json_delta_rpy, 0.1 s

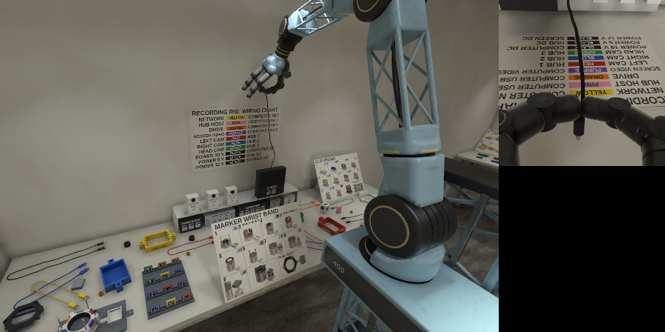R 8 -765 1524, 11 -43 -90, 99 3 11, 0, tips 0 -12 158, 30 95 176, 0 8 161, -30 95 177. Base. Camera 591 240 1636, -42 -82 -39, -90 44 5

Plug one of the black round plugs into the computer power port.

{"arm": {"position": {"x": 26.8, "y": 3.8, "z": 0.3}, "thumb": {"thumb_x": 0.0, "thumb_y": -1.0, "thumb_z": 0.5}, "middle": {"middle_x": 0.0, "middle_y": 2.0, "middle_z": 1.0}}}
